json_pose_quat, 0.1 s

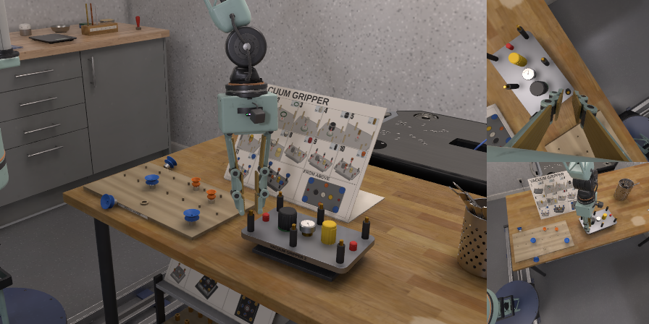R 822 313 114, 13 -10 -99, -64 -76 -1, 26. Base. Camera 1532 -523 650, -61 70 -37, 75 66 0
{"arm": {"position": [0.822, 0.313, 0.114], "rotation": [0.026, 0.936, -0.342, 0.080], "gripper": 0.026}, "base": [0.000, 0.000, 0.000]}

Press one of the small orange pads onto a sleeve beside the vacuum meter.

{"arm": {"position": [0.822, 0.313, 0.128], "rotation": [0.027, 0.936, -0.342, 0.079]}}
